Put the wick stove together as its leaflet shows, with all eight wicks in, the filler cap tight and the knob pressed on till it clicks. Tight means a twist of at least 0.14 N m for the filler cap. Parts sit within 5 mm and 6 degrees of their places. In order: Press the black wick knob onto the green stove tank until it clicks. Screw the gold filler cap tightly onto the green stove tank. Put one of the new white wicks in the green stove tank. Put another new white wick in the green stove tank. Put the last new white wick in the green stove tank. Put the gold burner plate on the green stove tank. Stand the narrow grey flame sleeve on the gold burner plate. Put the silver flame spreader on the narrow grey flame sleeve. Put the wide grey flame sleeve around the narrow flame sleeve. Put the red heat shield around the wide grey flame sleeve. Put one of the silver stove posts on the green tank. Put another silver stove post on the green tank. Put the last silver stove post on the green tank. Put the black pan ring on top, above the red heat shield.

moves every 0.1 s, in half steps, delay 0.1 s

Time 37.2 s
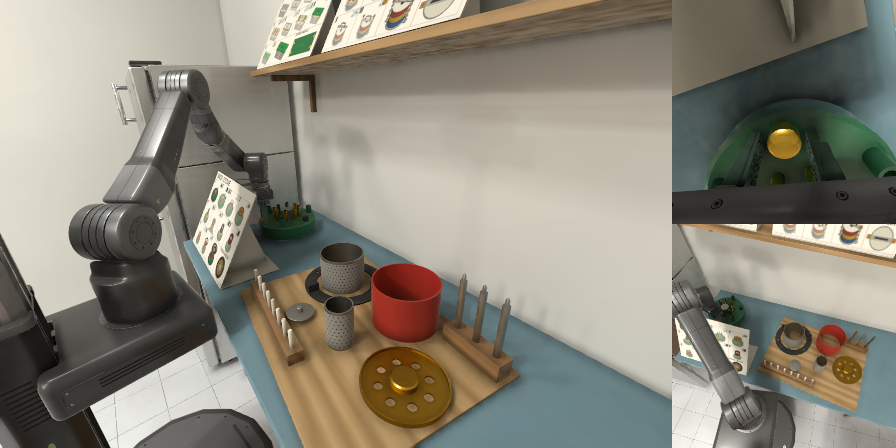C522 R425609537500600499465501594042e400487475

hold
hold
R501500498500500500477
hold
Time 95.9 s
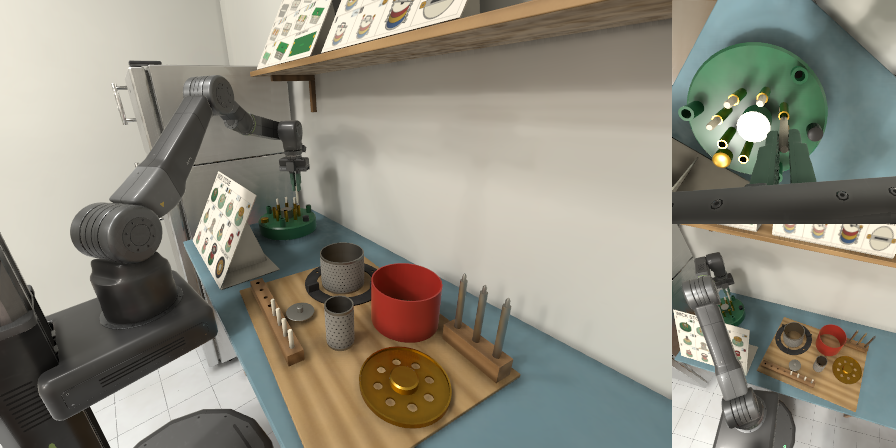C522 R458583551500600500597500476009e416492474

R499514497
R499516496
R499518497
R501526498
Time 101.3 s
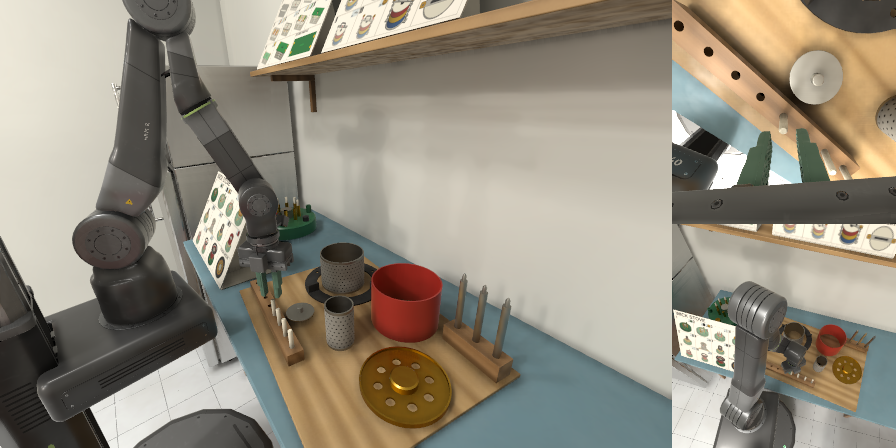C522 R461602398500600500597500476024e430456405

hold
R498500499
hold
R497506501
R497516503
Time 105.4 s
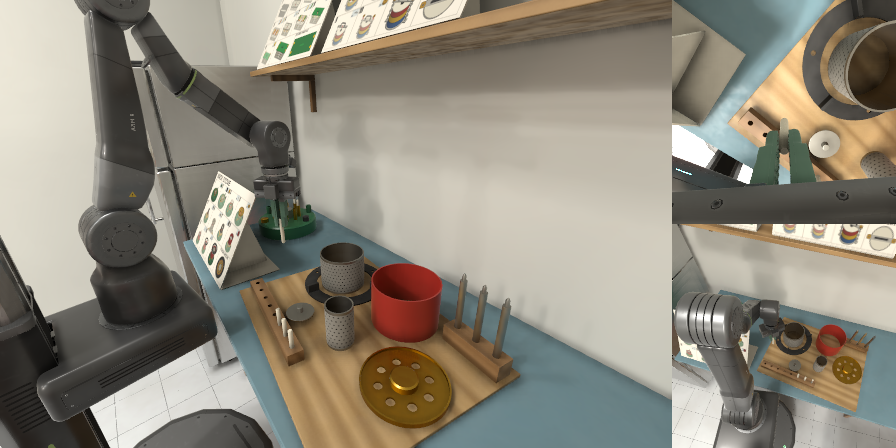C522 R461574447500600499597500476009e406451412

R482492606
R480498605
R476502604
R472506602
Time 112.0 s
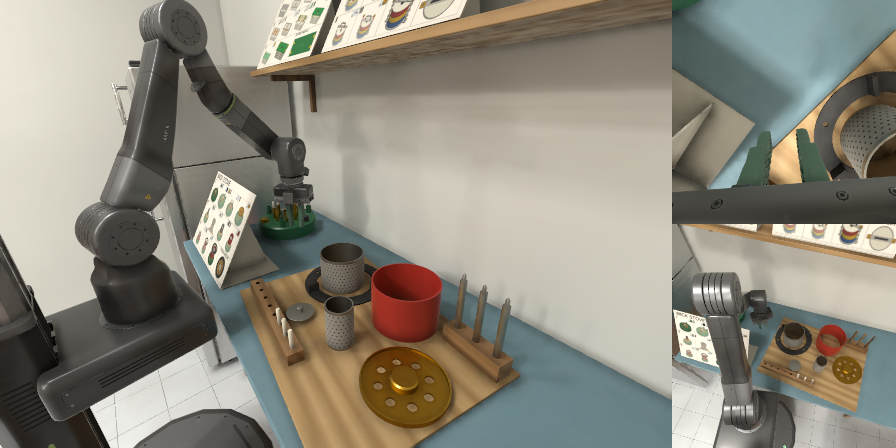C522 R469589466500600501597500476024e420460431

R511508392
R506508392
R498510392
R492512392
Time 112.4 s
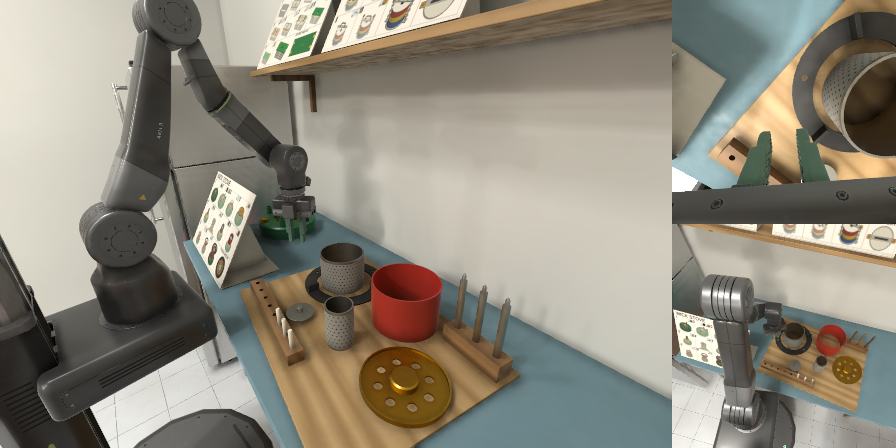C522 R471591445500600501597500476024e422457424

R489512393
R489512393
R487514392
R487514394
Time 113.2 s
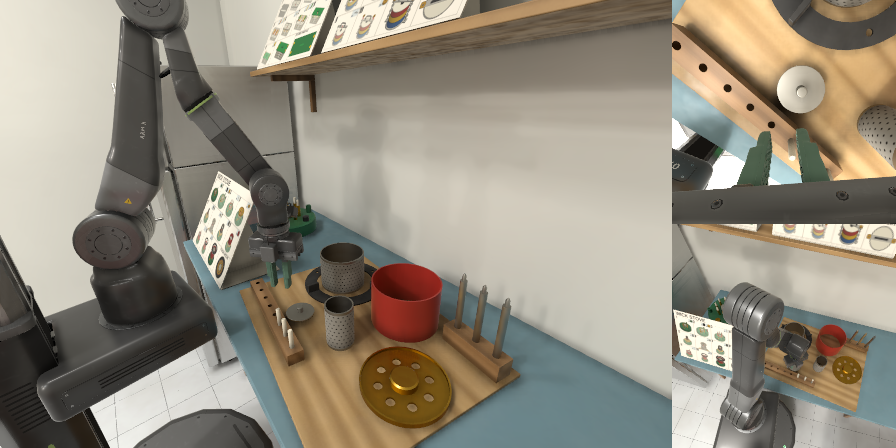C522 R466598397500600501597500476024e428455403

R495520452
R498518474
R499510489
hold
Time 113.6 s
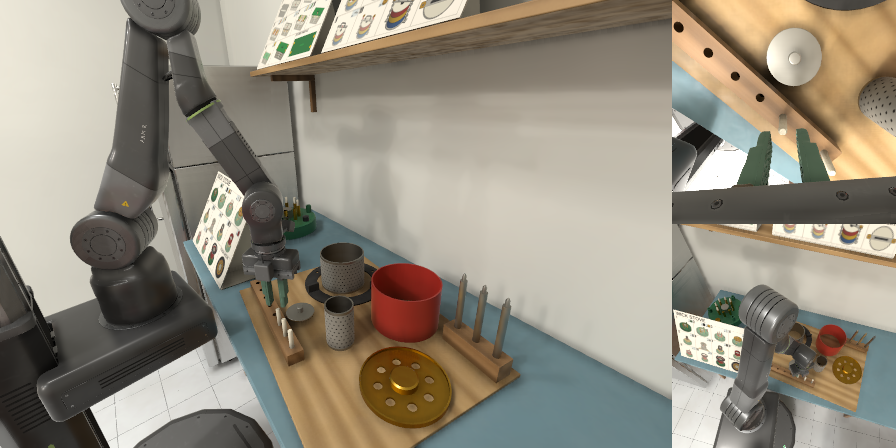C522 R465602390500600501597500476024e433457400

hold
hold
hold
R499500502
R499500504
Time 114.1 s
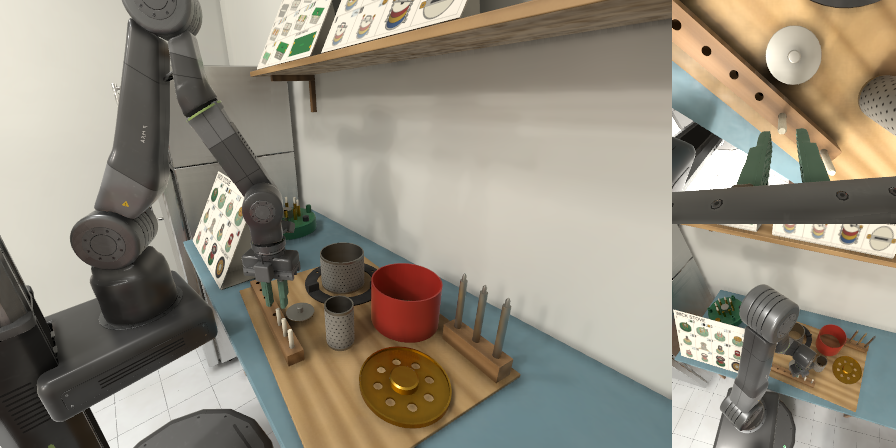C522 R465602390500600500597500476024e433457400

hold
R497500501
R497500501
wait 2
R499510502
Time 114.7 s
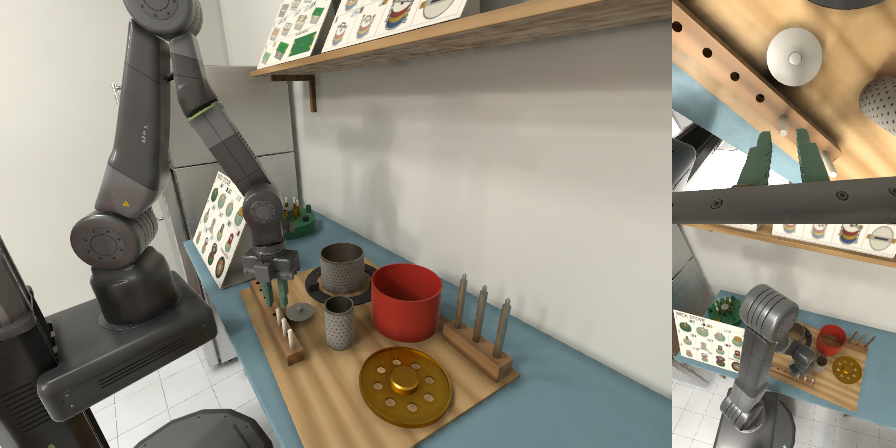C522 R465602390500600500597500476024e433457400

R499520502
R499526502
R497528501
R497524501
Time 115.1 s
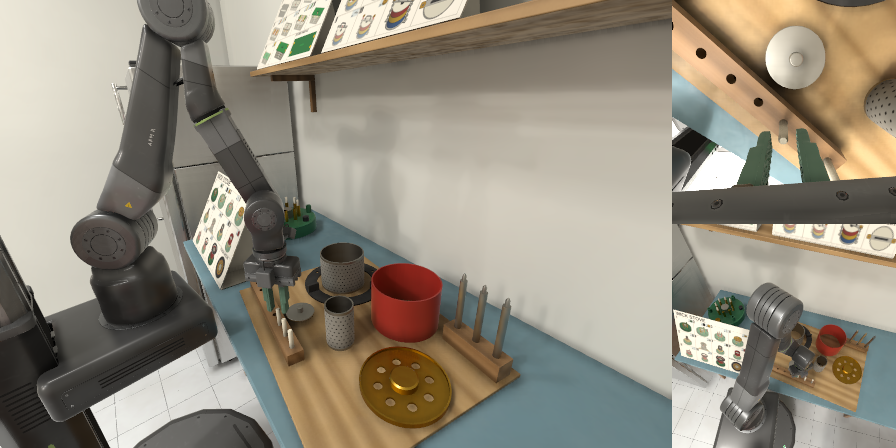C522 R465608390500600500597500476024e440461402

R497518501
hold
R498502499
hold
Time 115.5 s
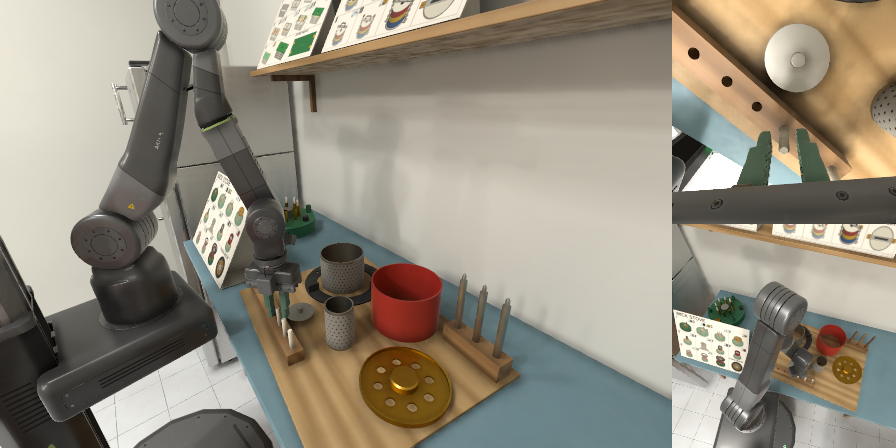C522 R465610390500600500597500476024e443463402

hold
R500498500500500500484
hold
hold
R497500501
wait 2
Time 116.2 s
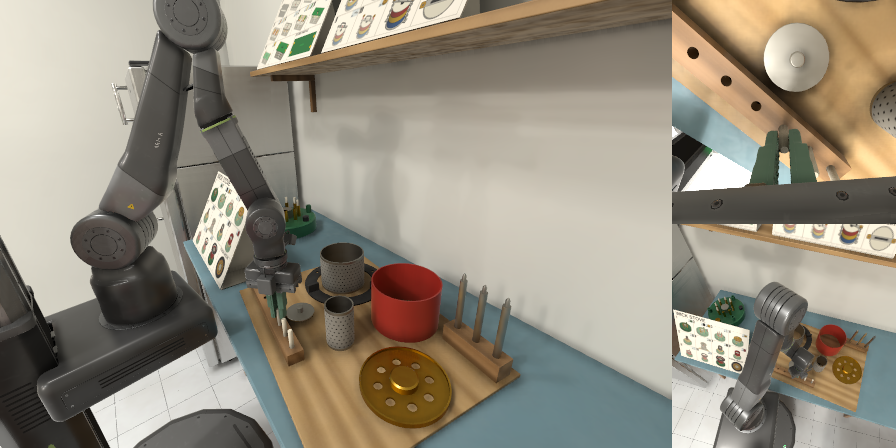C522 R465610390500600500597500476009e443463402

R497496501
R497482501500500500497
R500464500
R497454501
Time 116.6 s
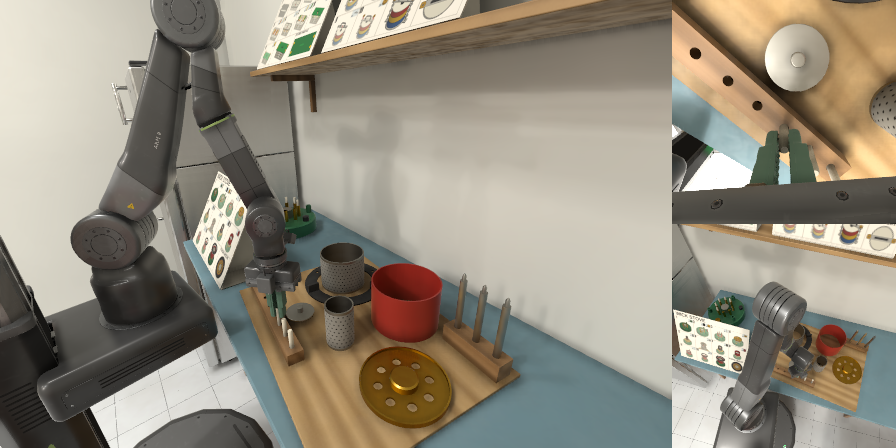C522 R465608390500600500597500476009e438460401

R497450508
R499452529
R497454552
R496452575
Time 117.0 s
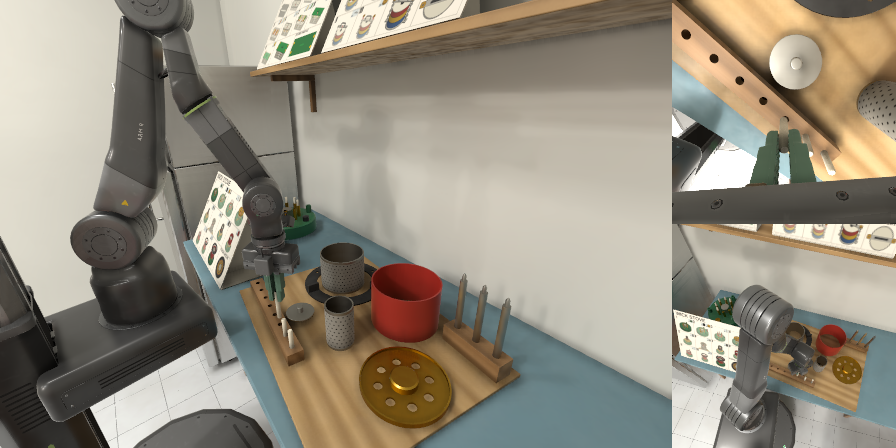C522 R465597395500600500597500476009e425454402

R496452589
R496454596
R495456597
R494456599
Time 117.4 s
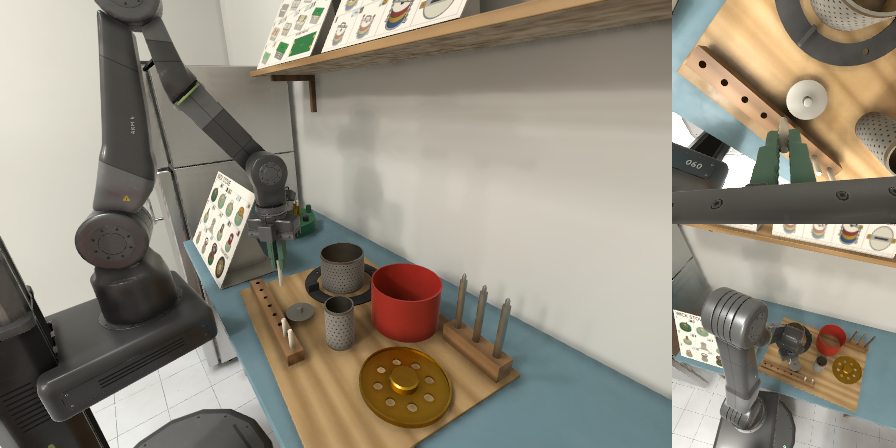C522 R464587414500600499597499476009e413451406

R494460599
R494462599
R494466601
R491472602
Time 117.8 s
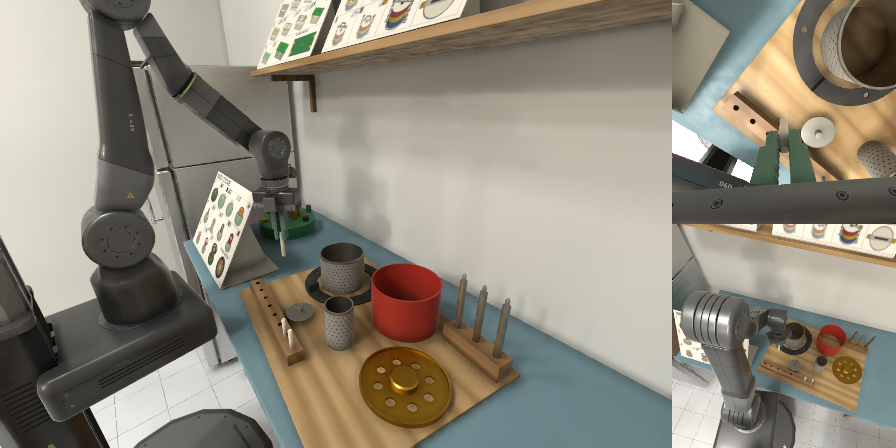C522 R463579433500600499597499476009e408450408

R489478604
R486484605
R484488604
R480494603
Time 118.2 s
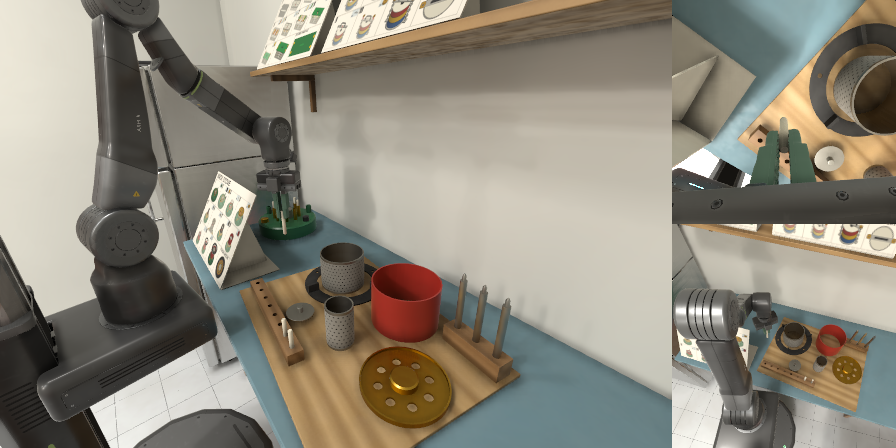C522 R460573459500600499597499476009e407452418

R478500604
R476504604
R474504603
R472504602
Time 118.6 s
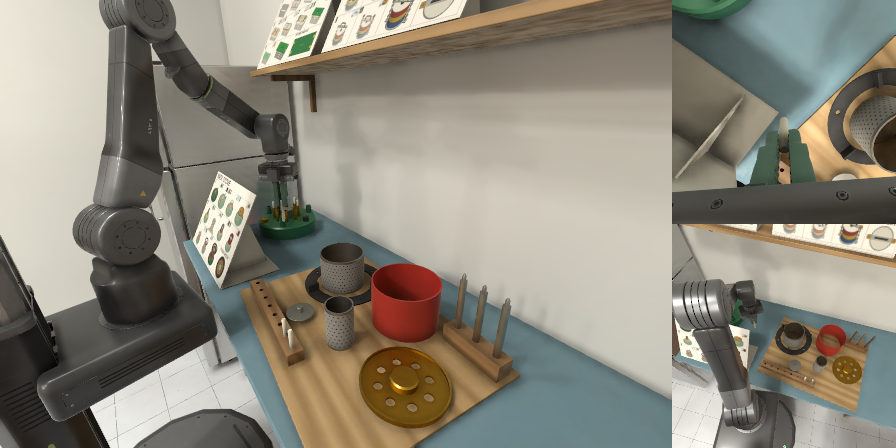C522 R456573482500600499597499476009e408456430

R470506602
R471508600
R471510600
R469510599
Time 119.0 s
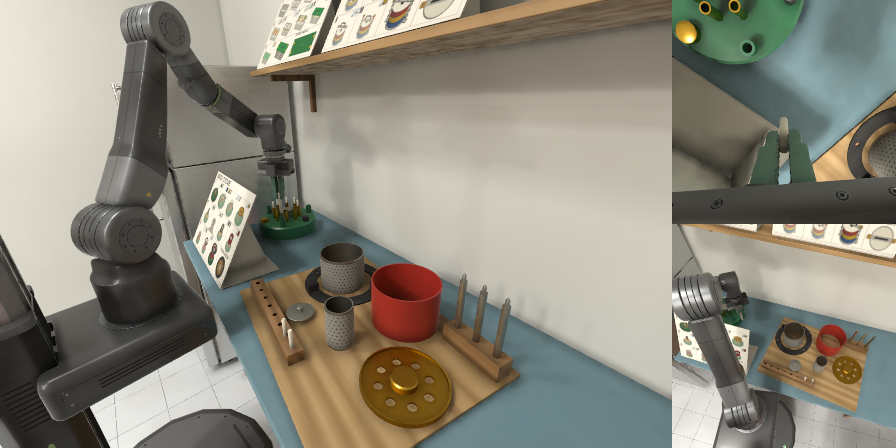C522 R449575504500600499597500476009e408463444

R467510599
R468514597
R469516593
R473518580
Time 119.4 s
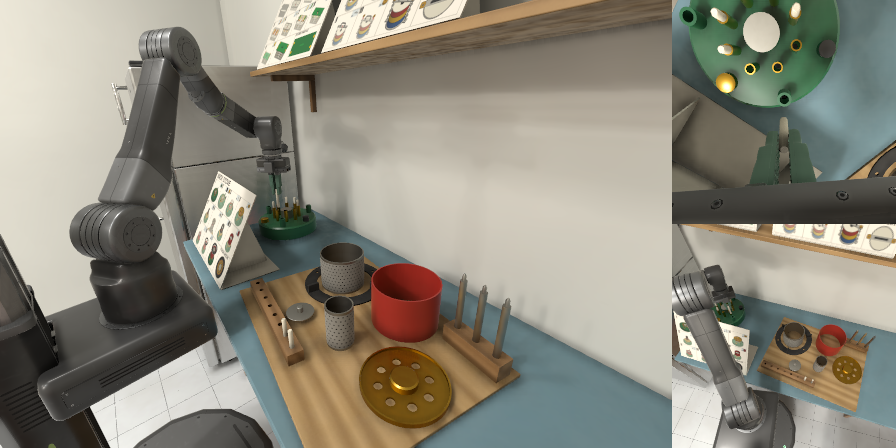C522 R442578526500600499597500476009e406472458

R479520565
R487520540
R491518520
R496508505
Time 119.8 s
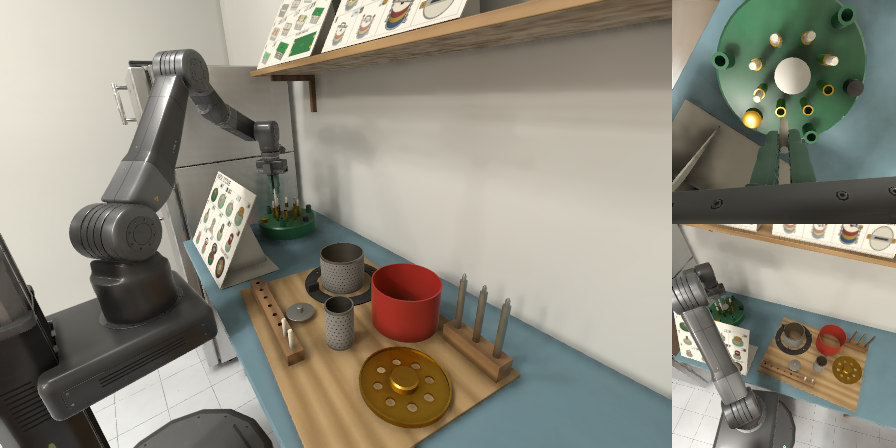C522 R438582539500600499597500476009e405478466

hold
hold
R501498498
hold
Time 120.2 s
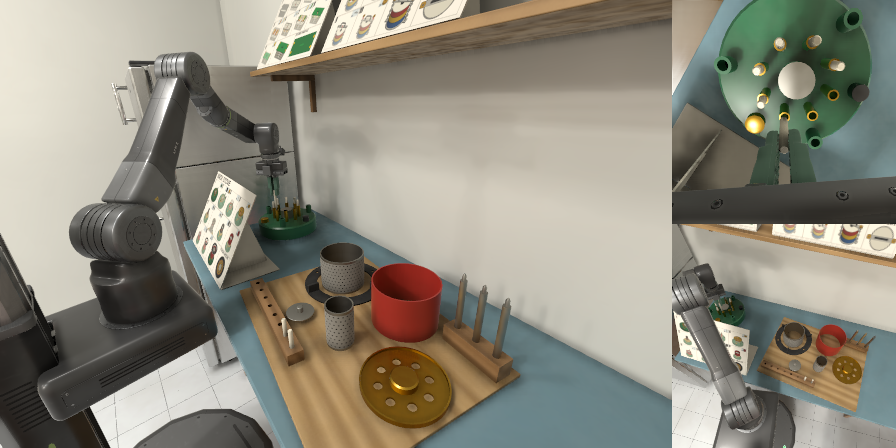C522 R438583540500600500597500476009e405479466

R501504498
R501512496
R501516496
R501516496
R501522496
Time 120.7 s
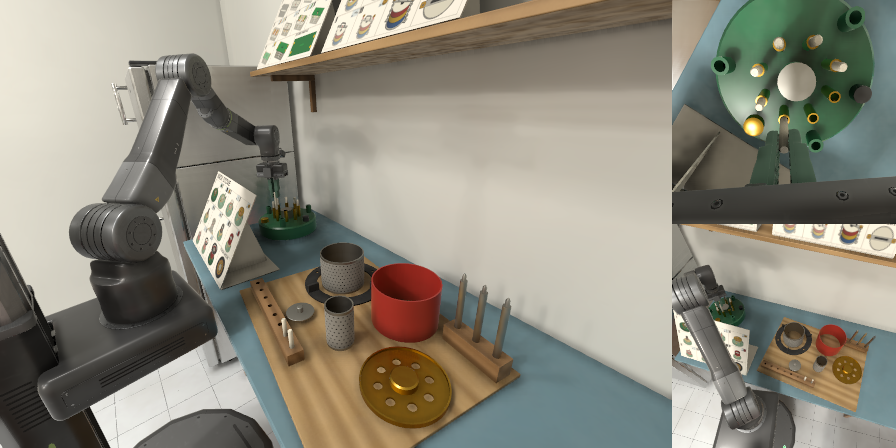C522 R438586540500600500597500476009e405480467

R501532498
R499538497
R499536497
R501530498
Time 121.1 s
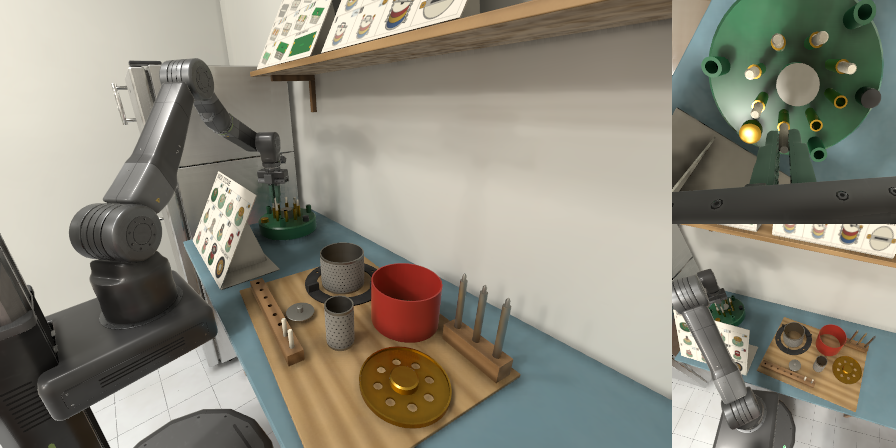C522 R438594540500600500597500476009e406483470

R501522498
R501512498
hold
hold
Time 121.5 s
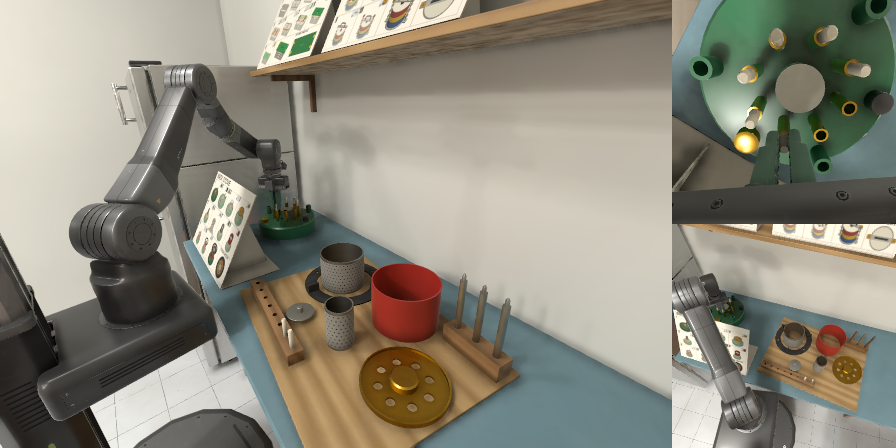C522 R438598540500600500597500476009e406485471

R501498498
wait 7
R501498498500500500515
hold
hold
hold
R499494496
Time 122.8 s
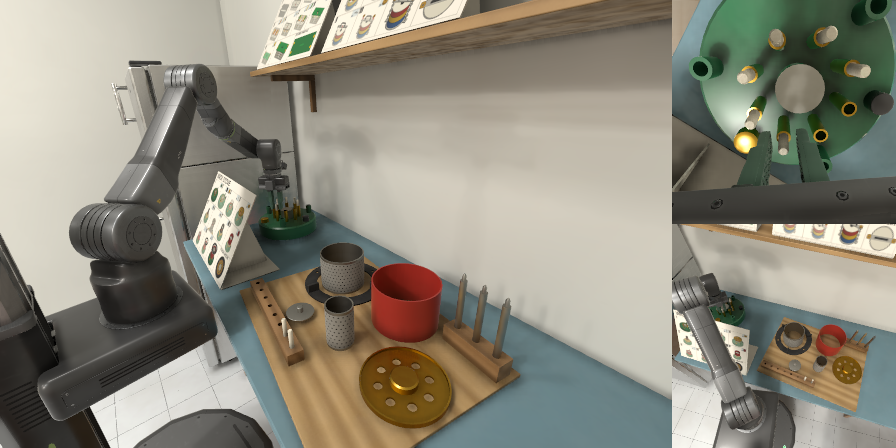C522 R438598540500600500597500476024e406485472

R499480497
R499468496
R504466487
R513472473
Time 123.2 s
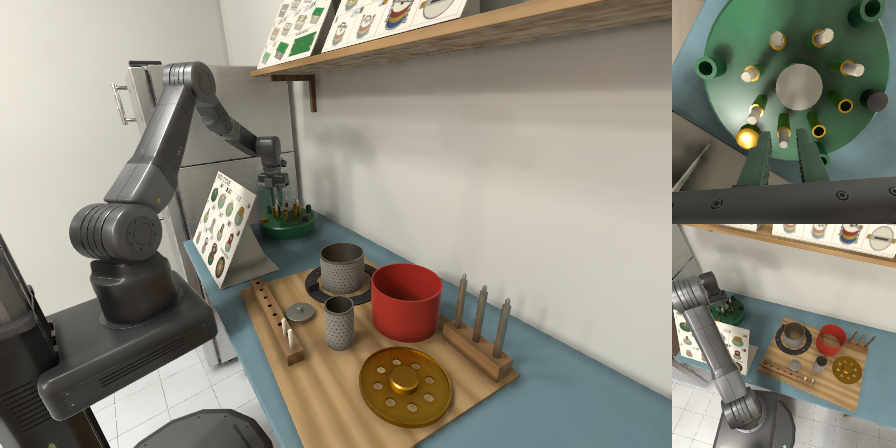C522 R438593539500600500597500476024e406482469

R525480449
R536488423
R544494407
R545500403
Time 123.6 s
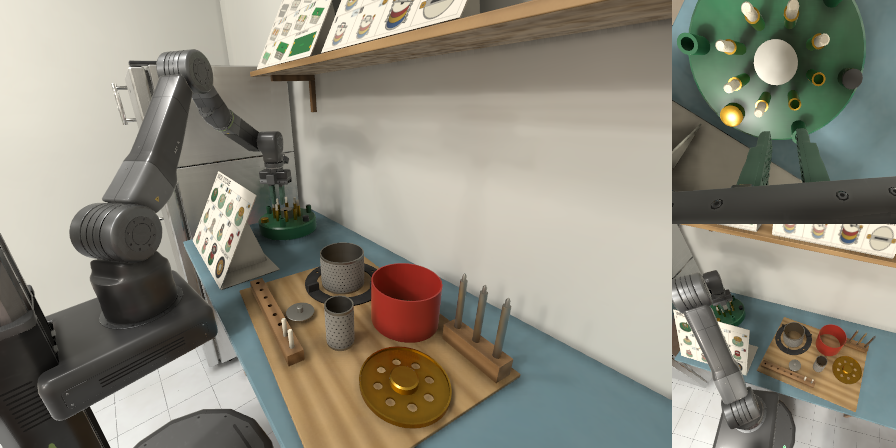C522 R445590527500600500597500476024e409474460

R546502401
R544504401
R544506401
R544508401
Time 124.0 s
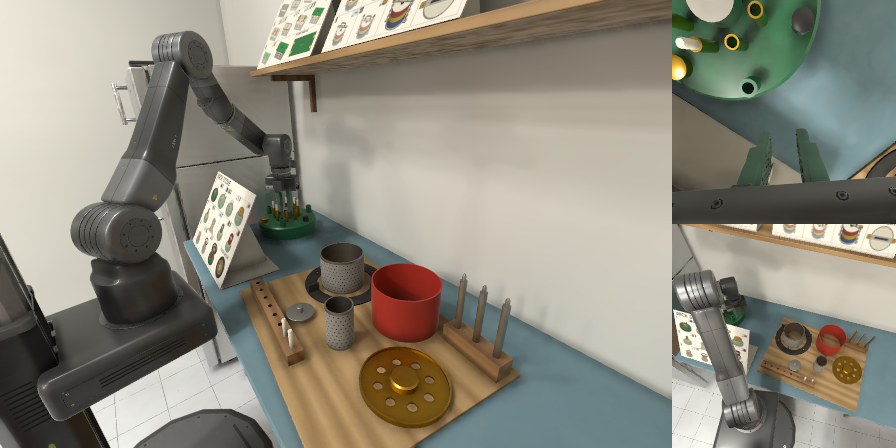C522 R454591505500600500597500476024e414468450

R542508400
R538508399
R534508398
R530510396
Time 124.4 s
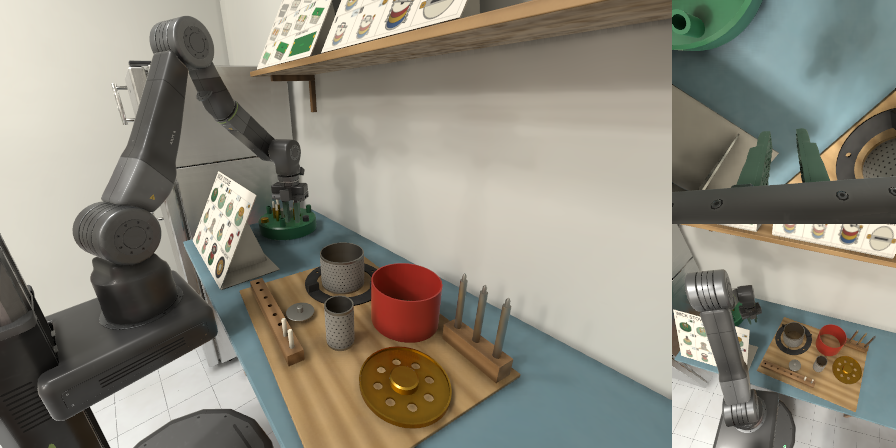C522 R464593484500600500597500476024e420464440

R527512395
R520512395
R510508394
R503506391
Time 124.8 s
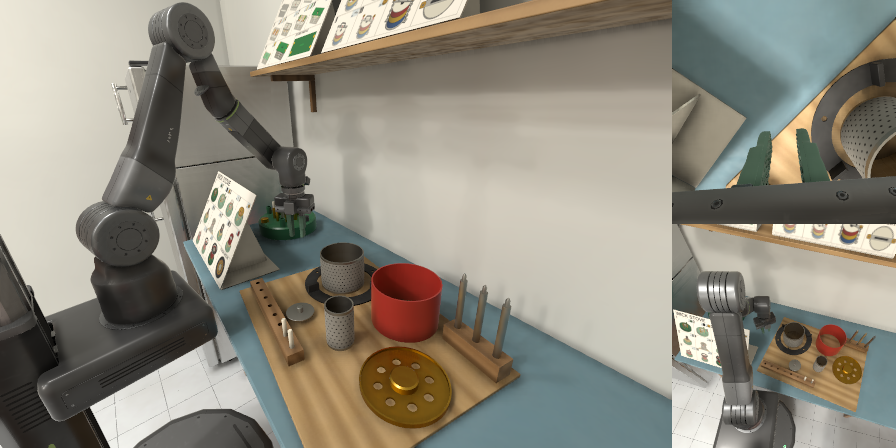C522 R469596461500600500597500476024e424461431

R499504390
R496502391
R496502393
R498502392
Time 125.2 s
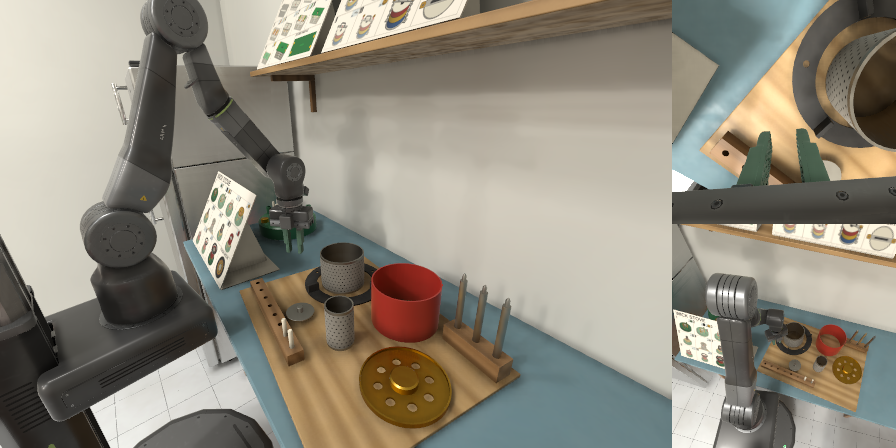C522 R469597437500600500597500476024e425458420

R500502392
R500502392
R502504393
R502504393
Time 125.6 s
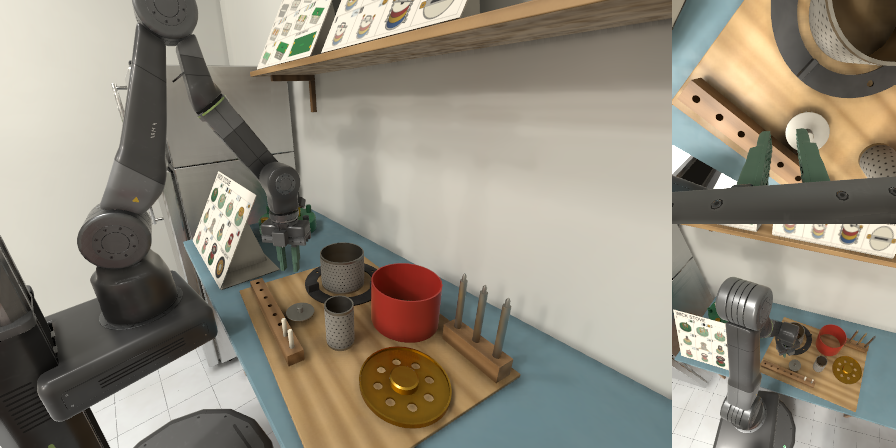C522 R469597413500600500597500476024e428456409

R502506393
R503508398
R503512410
R503512427
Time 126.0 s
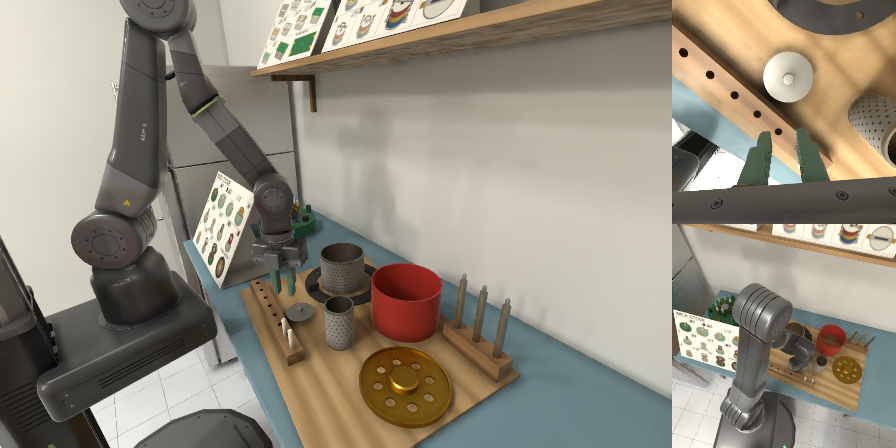C522 R469599393500600501597500476024e431456401

R502514450
R503514473
R501508490
hold
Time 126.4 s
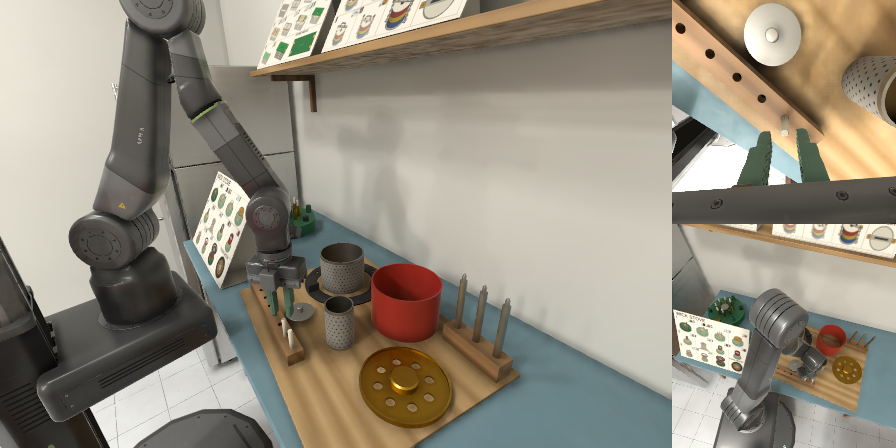C522 R470602381500600500597500476024e436458395

hold
hold
R499508502
R499520504
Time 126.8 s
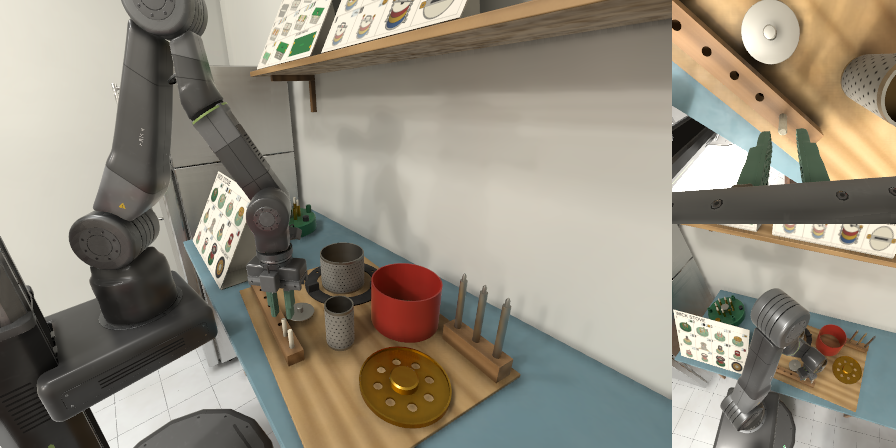C522 R470602381500600500597500476024e437459395

R497526503
R497526501
R499524502
R497518501
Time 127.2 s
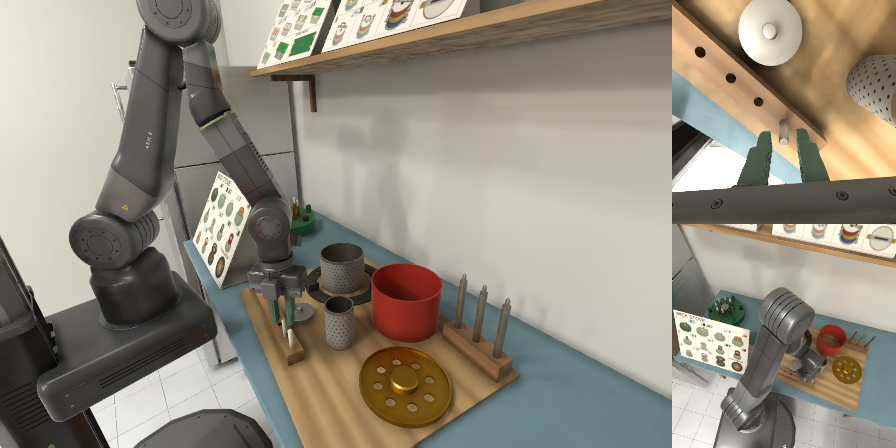C522 R470608381500600500597500476024e444463396

R497510501
R498502499
hold
hold
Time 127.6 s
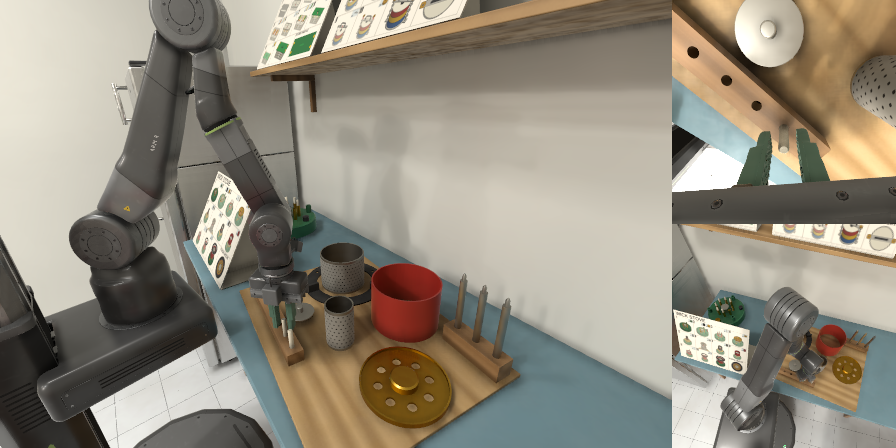C522 R470610381500600500597500476024e445463396

R497500501500500500484
hold
hold
hold
hold
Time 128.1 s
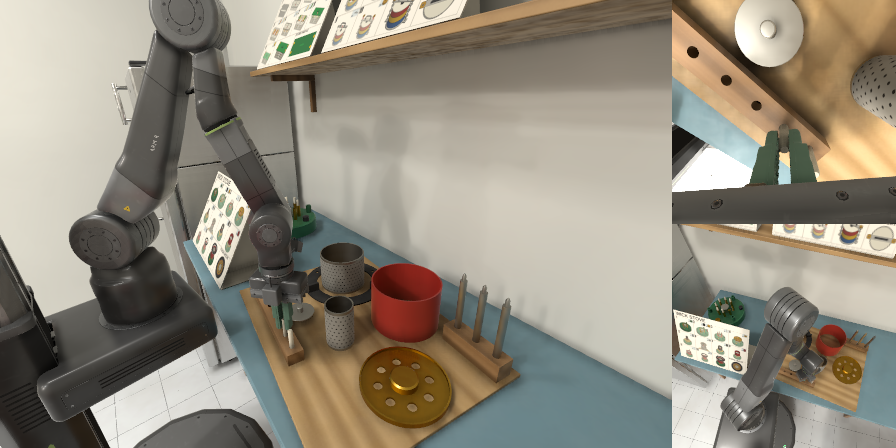C522 R470610381500600500597500476009e445464396

hold
R498494499500500500497
R500480500
R499464502
R499454504
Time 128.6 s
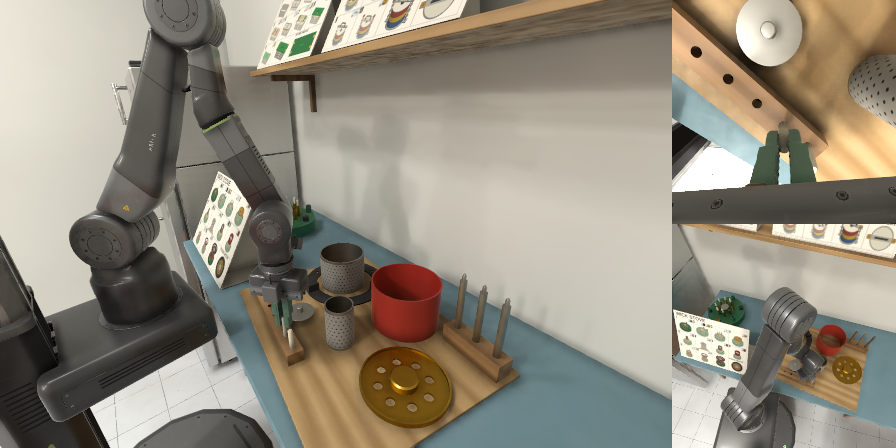C522 R470607381500600500597500476009e444462396

R497452508
R500458532
R503466560
R503472585
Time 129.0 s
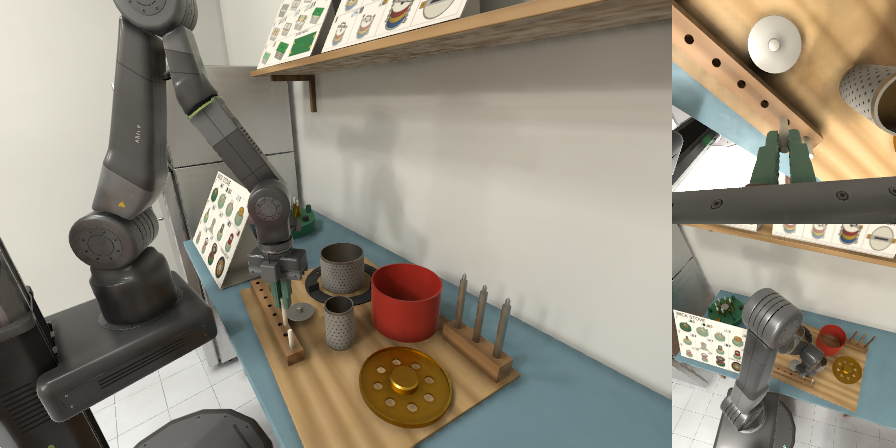C522 R470597388500600500597500476009e430456398

R503476600
R502480608
R502482608
R500484608
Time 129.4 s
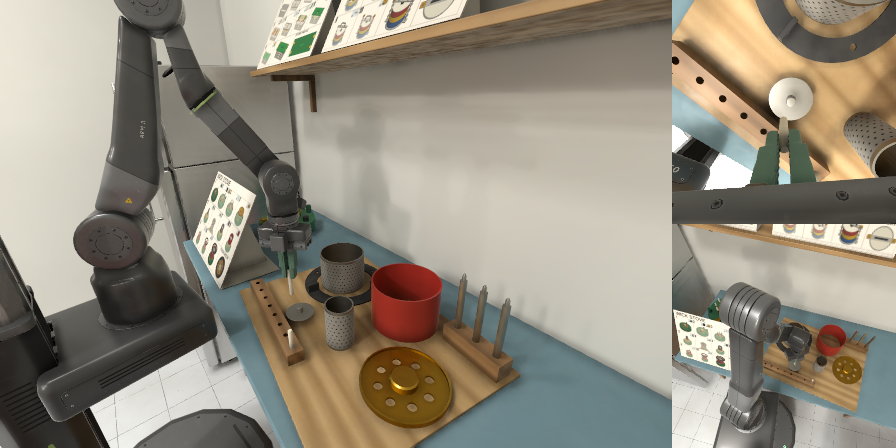C522 R471592411500600499597500476009e424454408

R498486607
R496486608
R494488608
R492488607
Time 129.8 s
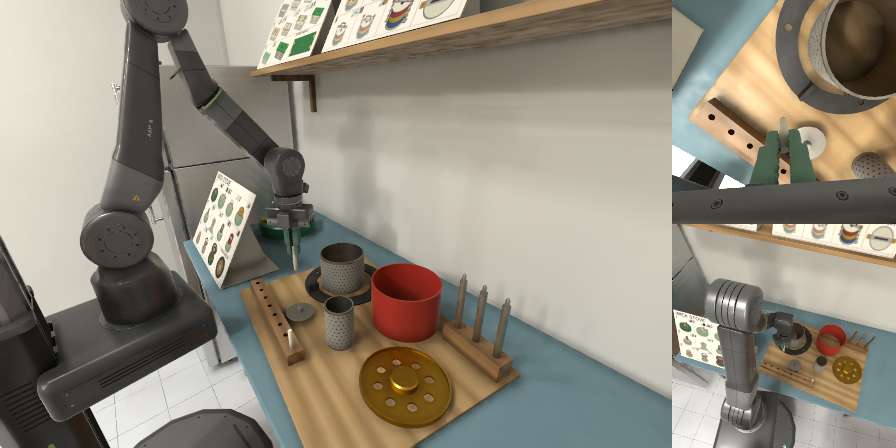C522 R470589435500600499597500476009e421455417

R491488609
R491488609
R490488606
R488486606
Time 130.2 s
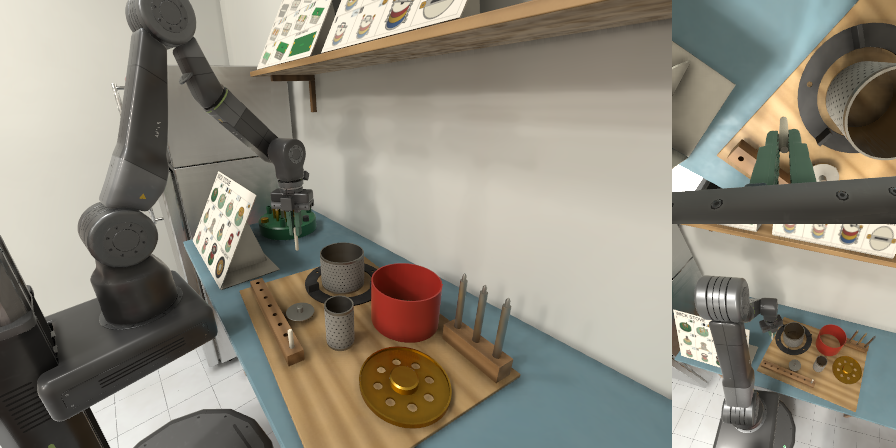C522 R469587458500600499597500476009e418457426

R488484606
R486484605
R484486606
R484488606
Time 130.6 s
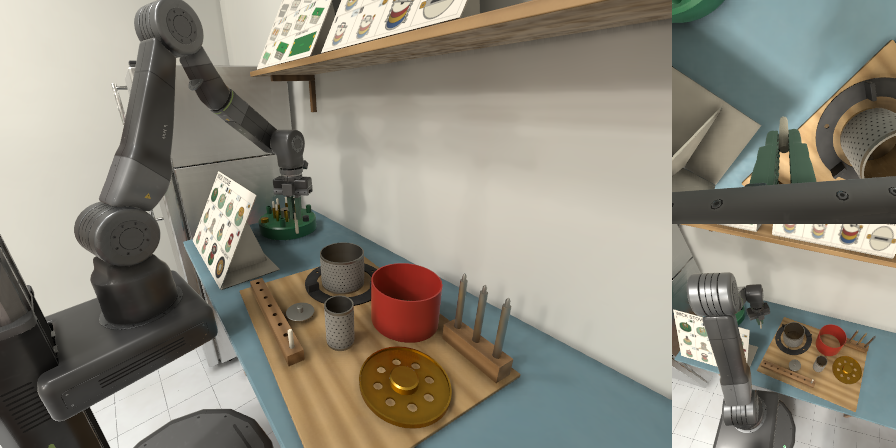C522 R466584479500600499597500476009e417460434

R482490606
R482490604
R480492603
R480492603
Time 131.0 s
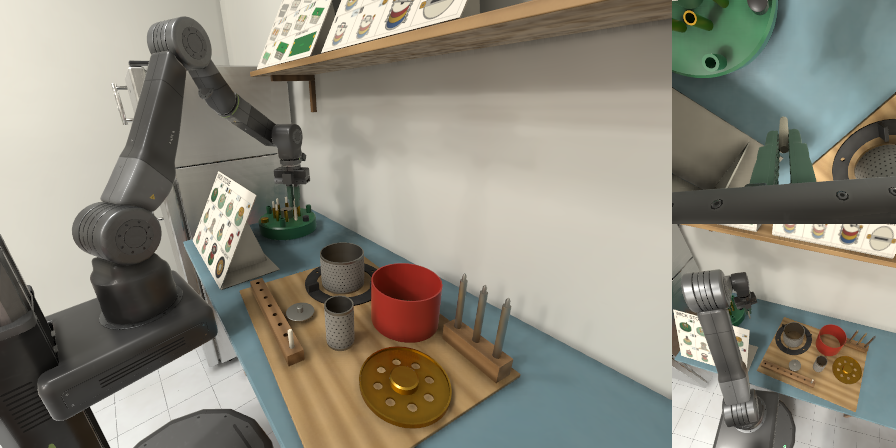C522 R462582506500600499597500476009e416467448

R482494606
R482496604
R481498601
R483500589
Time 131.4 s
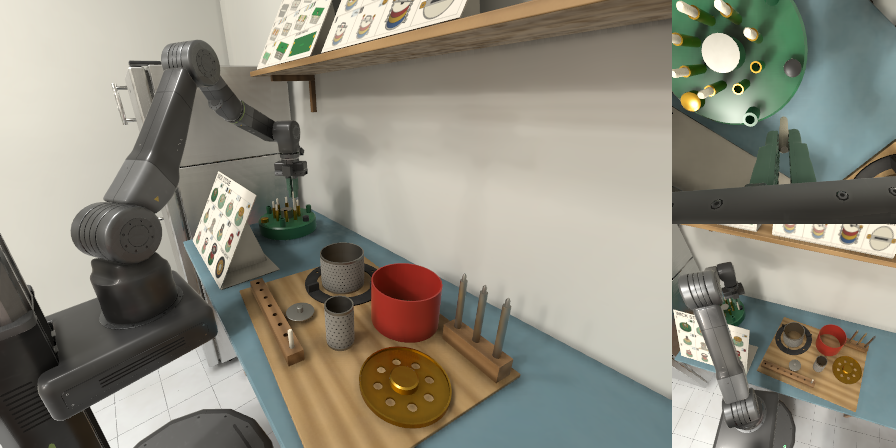C522 R458581529500600499597500476009e415477461

R486504573
R491508547
R496510526
R499506510
